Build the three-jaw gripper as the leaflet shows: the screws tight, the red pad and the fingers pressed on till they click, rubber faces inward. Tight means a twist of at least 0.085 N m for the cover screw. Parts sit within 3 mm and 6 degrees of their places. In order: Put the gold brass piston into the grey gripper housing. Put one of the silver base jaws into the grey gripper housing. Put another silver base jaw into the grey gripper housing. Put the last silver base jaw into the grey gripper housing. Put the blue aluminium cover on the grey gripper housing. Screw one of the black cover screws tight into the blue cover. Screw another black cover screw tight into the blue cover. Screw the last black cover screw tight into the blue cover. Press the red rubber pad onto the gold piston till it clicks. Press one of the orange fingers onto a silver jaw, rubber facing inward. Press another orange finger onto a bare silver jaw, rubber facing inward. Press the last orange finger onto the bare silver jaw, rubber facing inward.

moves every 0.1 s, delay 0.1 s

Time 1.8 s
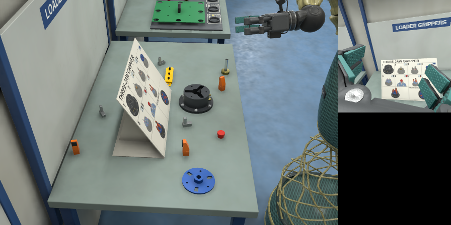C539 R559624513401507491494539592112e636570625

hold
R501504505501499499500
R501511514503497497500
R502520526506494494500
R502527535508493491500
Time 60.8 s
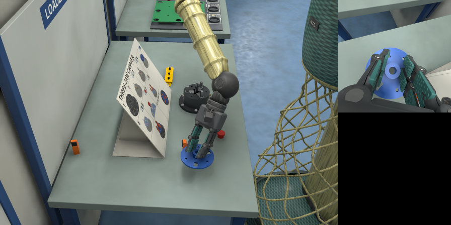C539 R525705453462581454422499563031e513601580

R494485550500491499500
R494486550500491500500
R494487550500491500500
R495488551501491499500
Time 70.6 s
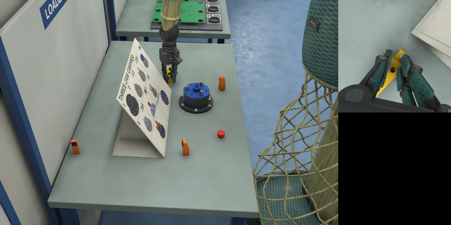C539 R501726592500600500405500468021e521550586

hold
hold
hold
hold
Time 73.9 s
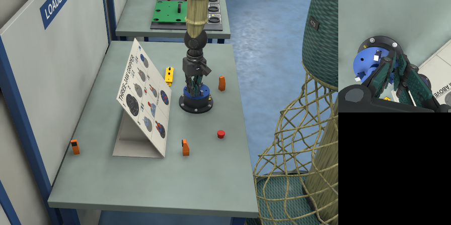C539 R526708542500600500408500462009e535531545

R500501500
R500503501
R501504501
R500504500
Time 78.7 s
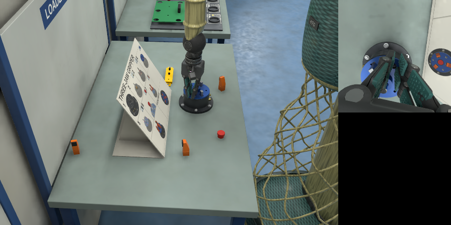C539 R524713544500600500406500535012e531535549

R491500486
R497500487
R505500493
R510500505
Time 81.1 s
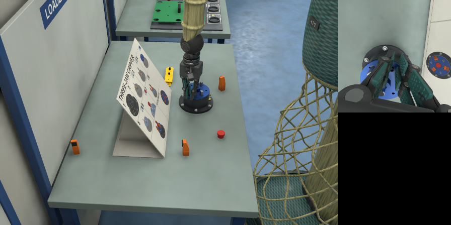C539 R523712541501600500407501535013e533535542

R509500504
R509500513
R503500512
R495500506
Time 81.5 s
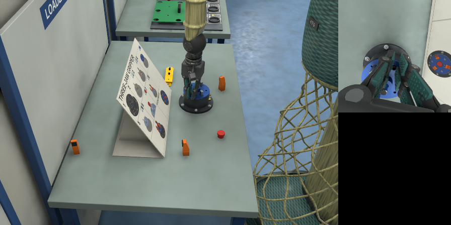C539 R524712543499600500406499535013e532534547

R491500495
R491500486
R497500486
R505500493
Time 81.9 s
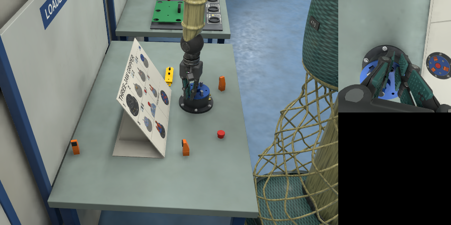C539 R523712541501600500406500535013e533535542

R509500505
R509500513
R503500513
R495500506
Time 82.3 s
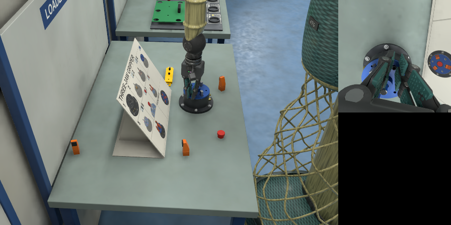C539 R524712543500600500406500535013e532534546

R491500495
R491500486
R497500487
R505500493
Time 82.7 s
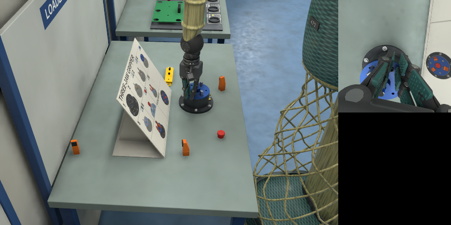C539 R523712541501600500406501535013e533535542

R509500505
R509500513
R503500512
R495500506
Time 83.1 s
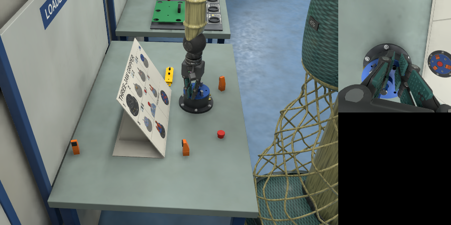C539 R524712543499600500406499535013e532535547

R491500494
R491500486
R497500487
R505500494
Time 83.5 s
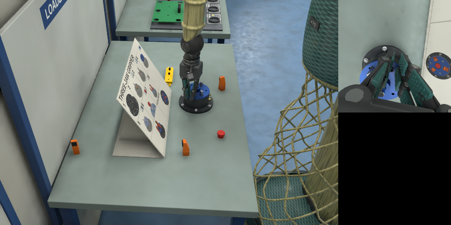C539 R523712541501600500406500535013e533535542

R510500505
R509499513
R502500513
R495500508
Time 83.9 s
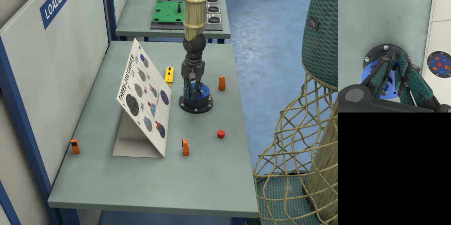C539 R524712543499600500406499535012e532534548

R491499495
R491499485
R496499484
R504500491
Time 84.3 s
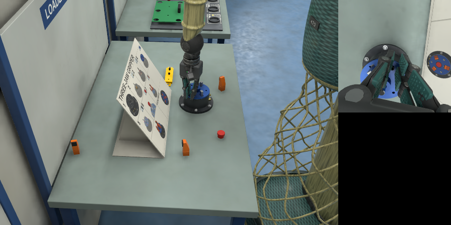C539 R523712541501600501406501535013e534535541

R509501504
R509501513
R504503512
R498503507
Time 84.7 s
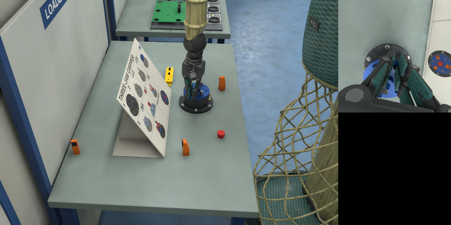C539 R525712543500600500406499535012e532534546

hold
hold
R501502501
hold
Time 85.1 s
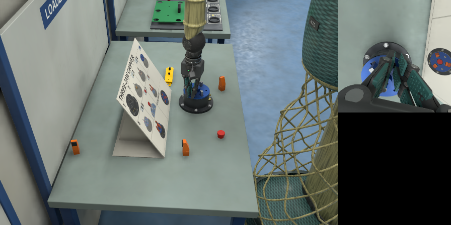C539 R524712544500600500406500535011e532534548

R501502500500497500504
R502501496500481500500
R503501492500463499500
R504501493500455499496
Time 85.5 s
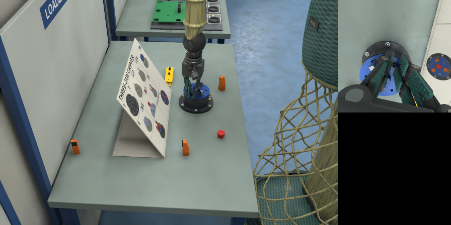C539 R524712544500600500403500524015e532534548

R505501496500457500483
R503501498500473500500
R501502500
hold
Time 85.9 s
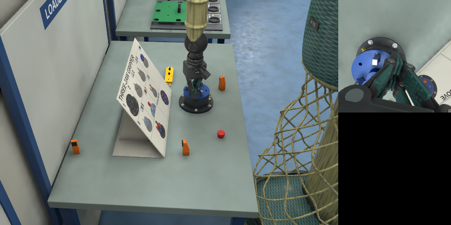C539 R526712542500600501406500467000e533534545

R500501500500503500500
R498501500500521500500
R495501499499541500500
R494501500499550500500
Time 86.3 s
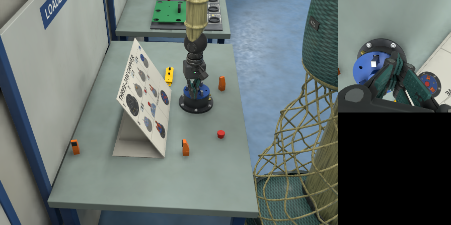C539 R525712542500600500401500488000e533534545

R494501502500551500500
R501500500500487500500
hold
R502500499
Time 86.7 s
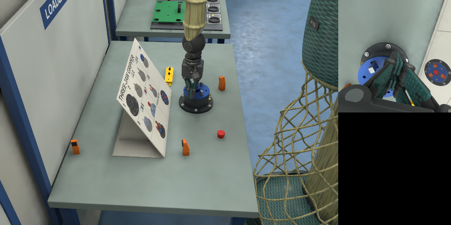C539 R525712542500600500400500507000e533534545

hold
hold
R500500500500500500507
R500500500
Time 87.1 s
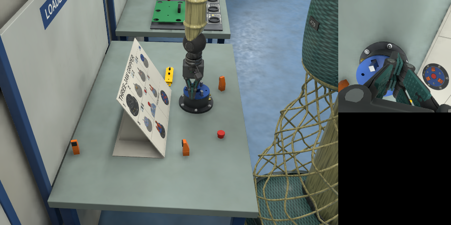C539 R525712542500600500400500505000e532534545

hold
hold
R501500500500494500500
R504501500500474500500
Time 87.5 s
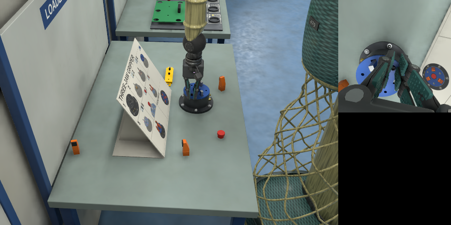C539 R525712542500600500400500504013e532534546

R505502500500463500487
R503501500500476500500
hold
hold
